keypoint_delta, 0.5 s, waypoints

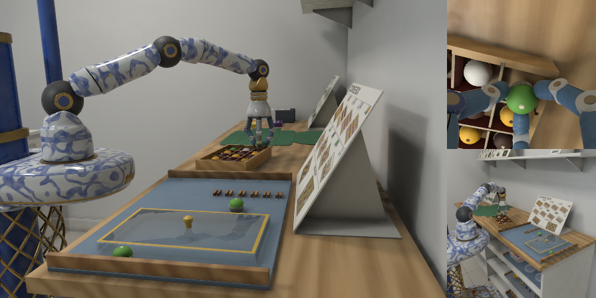R 120 250 1383, 0 100 -1, 79 -1 -62, 28, tips 0 -22 146, 20 11 146, -19 11 147. Base. Camera 307, -1 19 98, 100 4 0

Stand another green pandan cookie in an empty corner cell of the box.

R498504499513501491490501509t500503499i495498498m505497498 B500500500
